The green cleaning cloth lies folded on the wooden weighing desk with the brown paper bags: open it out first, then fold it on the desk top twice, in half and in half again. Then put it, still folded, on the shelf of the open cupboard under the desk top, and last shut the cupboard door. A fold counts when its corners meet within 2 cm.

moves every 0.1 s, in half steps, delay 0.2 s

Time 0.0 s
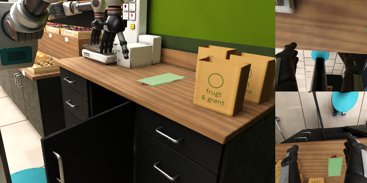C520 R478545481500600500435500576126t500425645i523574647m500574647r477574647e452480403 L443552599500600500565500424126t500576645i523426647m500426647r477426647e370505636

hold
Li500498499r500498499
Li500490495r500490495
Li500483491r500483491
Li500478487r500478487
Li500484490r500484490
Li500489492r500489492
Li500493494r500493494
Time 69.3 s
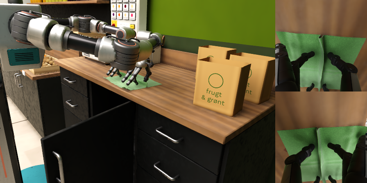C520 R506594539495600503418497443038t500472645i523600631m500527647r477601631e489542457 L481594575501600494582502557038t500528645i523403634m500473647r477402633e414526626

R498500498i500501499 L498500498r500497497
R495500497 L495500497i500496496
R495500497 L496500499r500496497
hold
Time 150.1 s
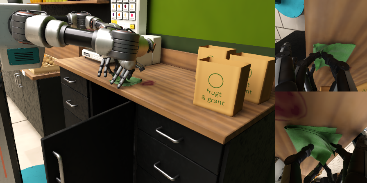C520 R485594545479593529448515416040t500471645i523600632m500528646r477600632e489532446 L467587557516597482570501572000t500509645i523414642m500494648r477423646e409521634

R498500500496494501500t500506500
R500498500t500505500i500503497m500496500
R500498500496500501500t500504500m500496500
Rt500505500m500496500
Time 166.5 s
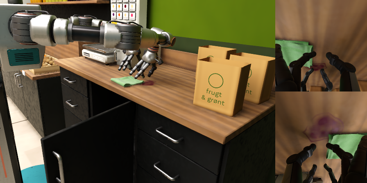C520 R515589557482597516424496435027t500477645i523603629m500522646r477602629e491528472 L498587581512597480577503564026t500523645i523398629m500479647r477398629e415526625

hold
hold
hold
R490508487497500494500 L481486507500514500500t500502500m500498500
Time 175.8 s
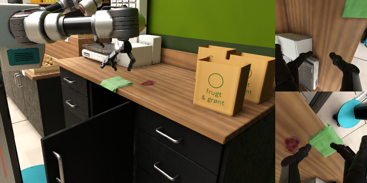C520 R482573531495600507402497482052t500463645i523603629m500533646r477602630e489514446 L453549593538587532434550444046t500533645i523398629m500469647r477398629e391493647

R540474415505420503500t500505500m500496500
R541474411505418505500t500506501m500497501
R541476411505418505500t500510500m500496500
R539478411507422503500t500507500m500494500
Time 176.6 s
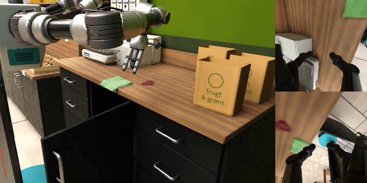C520 R499562494484598513479510403028t500477645i523598633m500522646r477599632e476517414 L453550594538587532434550444046t500533645i523398629m500469647r477398629e391493647

R525498423549468486500t500502500i500505496m500499500
R523500436543474489500t500505500m500497500
R520500446537478490500t500504501
R515500455529482491500t500504500
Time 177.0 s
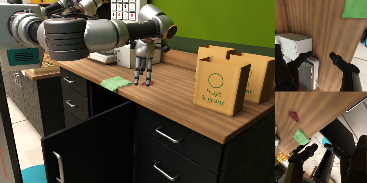C520 R505561475486588546509547412017t500482645i523601631m500517646r477599632e457521392 L453549593538587532434550444046t500533645i523398629m500469647r477398629e391493647

R508500474516490496500t500505500m500496500
Rt500506500m500496500
R500502502500500500500m500496500
Rt500505500m500496500
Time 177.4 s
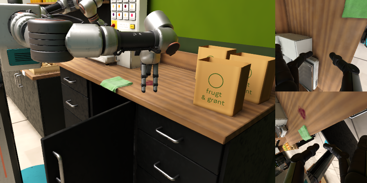C520 R507561468484579559520561424008t500487645i523602630m500513646r477599632e449521386 L453549593538587532434550444046t500533645i523398629m500469647r477398629e391493647

Rt500505500m500496500 B499500500
Rm500496500 B492499500
Rm500495500 B480496500
Rt500504498i500501499m500495498 B466493500
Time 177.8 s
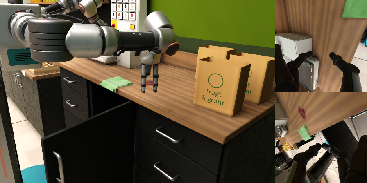C520 R507561468484579559520561424000t500492645i523602630m500508647r477599632e448521386 L453550593538587532434550444046t500533645i523398629m500469647r477398629e391493647

Rt500505498i500498501m500494497r500501499 B454491500
Ri500497503m500494497r500499501 B446489500
Ri500497503r500498501 B444489500
Ri500498501r500499501 B446490500
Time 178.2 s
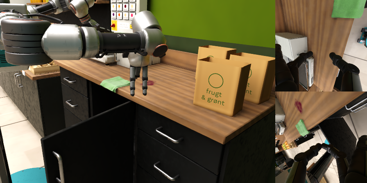C520 R495561457484579559520561424000t500493645i523599632m500507647r477599633e438521377 L440550582538587532434550444046t500533645i523398629m500469647r477398629e380493638

Rr500499501 B453491500
Rr500497502 B463492500
Rt500503498i500502499m500495498r500498501 B475495500
B488498500
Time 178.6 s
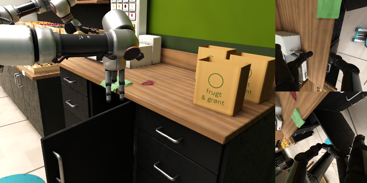C520 R476561442484579559521561424000t500494645i523593637m500507647r477597634e419521361 L422549567538586532434550444046t500533645i523398629m500469647r477398629e361493622

Rr500498502
R505502505r500496503
Ri500500499
Ri500499500r500501499
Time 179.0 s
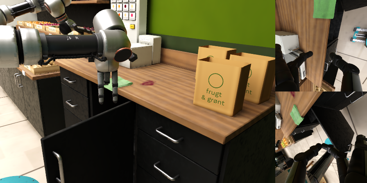C520 R473561439484579559520561424000t500493645i523596635m500507647r477595636e414521357 L418549564538587532434550444046t500533645i523398629m500469647r477398629e356493617

Ri500498501
Ri500496503m500496498
Rt500503499
hold
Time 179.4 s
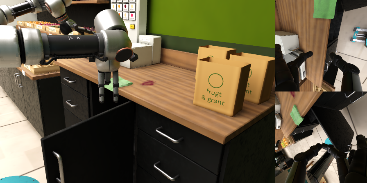C520 R473561438484579559520561424000t500493645i523594636m500507647r477591639e414521357 L418549564538587532434550444046t500533645i523398629m500469647r477398629e356493618

hold
hold
R500504500 L500504500
R500516500t500502498e500516500 L500516500e500516500
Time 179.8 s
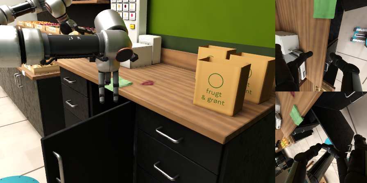C520 R473561439484579559520561424000t500493645i523591638m500507646r477592638e414521357 L419550564538587532434550444046t500533645i523398629m500469647r477398629e356493617

R500530500e500532500 L500530500e500530500
R500540500e500540500 L500540500e500540500
R502548500e500540500 L502548500e502544500
R500548500e500540500 L500548500e502544500
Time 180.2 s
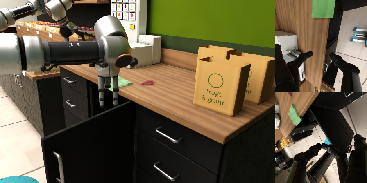C520 R473566439484579559520561424000t500493644i523591638m500507646r477592638e414525357 L419554564538587532434550444046t500533645i523398629m500469647r477398629e356496617

R500542500m500497499e500540500 L500542500e500540500
R500538500e500540500 L500538500e500540500
R500538500e500540500 L500538500e500540500
R500540500e500540500 L500540500e500540500
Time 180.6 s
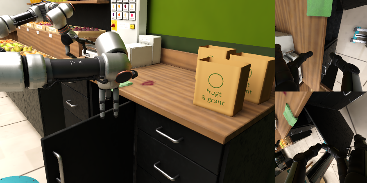C520 R473576439484579559520561424000t500493644i523591638m500507646r477592638e414534357 L419565564538587532434550444046t500533645i523398629m500469647r477398629e357506617

R500540500e500540500 L500540500e500540500
R500538500e500540500 L500540500e500540500
R500540500e500540500 L500540500e500540500
R500540500e500540500 L500540500e500540500
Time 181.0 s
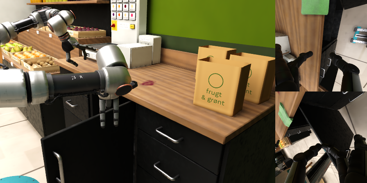C520 R473585439484579559520561424000t500493644i523591638m500507646r477592638e414543357 L419574564538587532434550444046t500533645i523398629m500469647r477398629e357515617

R500540500e500540500 L500540500e500540500
R500540500e500540500 L500540500e500540500
R500534500e500540500 L500534500e498536500
R500524500e500536500 L500524500e498530498
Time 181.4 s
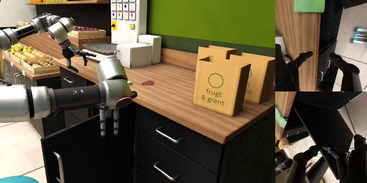C520 R473594439484579559520561424000t500493644i523591638m500507646r477592638e414552357 L419583564538587532434550444046t500533645i523398629m500469647r477398629e357524618

Re500520500 Le498516500
hold
hold
hold
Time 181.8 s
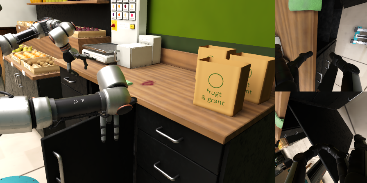C520 R473598439484579559520561424000t500493644i523591638m500507646r477592638e414559357 L419587564538587532434550444046t500533645i523398629m500469647r477398629e356530617

L500502500
R500502500 Lt500502500m500498500
L508506487503500495500t500504500m500496500
L522510470509500491500
L536514456512500486500
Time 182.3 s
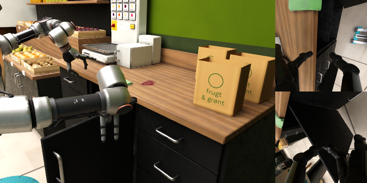C520 R473598439484579559520561424000t500493644i523591638m500507646r477592638e414559357 L419587564539586532434550444047t500533645i523398629m500468647r477398629e356530617

L544518445515500481500
L547522436519500479500
L552524431521500477500
L554524429520500475500
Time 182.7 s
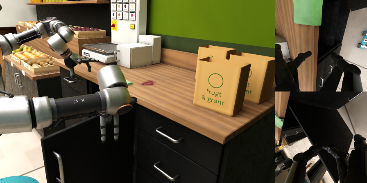C520 R473598439484579559520561424000t500493644i523591638m500507646r477592638e414559357 L427591553548577541441563450053t500536645i523398629m500466647r477398629e366529607

L552522431518502475500
L549522436517502477500
L544520443517500479500
L539518450515500481500
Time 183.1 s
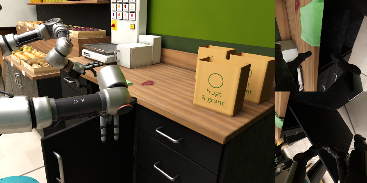C520 R473598439484579559520561424000t500493644i523591638m500507646r477592638e414559357 L440595538561561551454580461053t500536645i523398629m500465647r477398629e380530585

L534516456512502486500
L527512465510502488500
L520508473508500489500
L512506484
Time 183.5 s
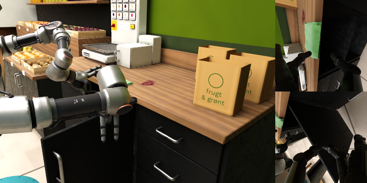C520 R473598439484579559520561424000t500493644i523591638m500507646r477592638e414559357 L448599528567547557464588470053t500536645i523398629m500465647r477398629e387534567

hold
hold
hold
L516502510
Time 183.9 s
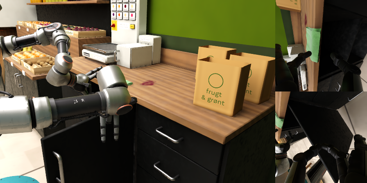C520 R473598439484579559520561424000t500493644i523591638m500507646r477592638e414559357 L450600525569543559468591472053t500536645i523398629m500465647r477398629e389536561

L531504519
L536506525
L536504527
L535500527
